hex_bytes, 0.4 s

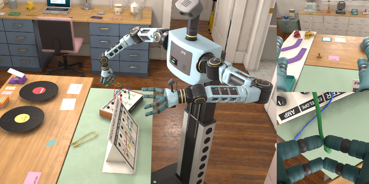R -192 1234 2012, 15 99 1, -75 12 -65, 0, tips 19 -7 110, 19 9 109, -19 6 109, -19 -5 109. L 52 743 1079, -99 15 -6, -6 0 100, 112, tips 19 66 131, 19 -66 131, -19 -66 131, -19 66 131. Base. Camera 1374, 1 54 84, 100 -2 0

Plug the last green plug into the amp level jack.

84972371A7B07CFA9AFEC80080F7F88007F77F18007F17F080080F7F0800800800800800800000800800800800800800800800800800800800800800800
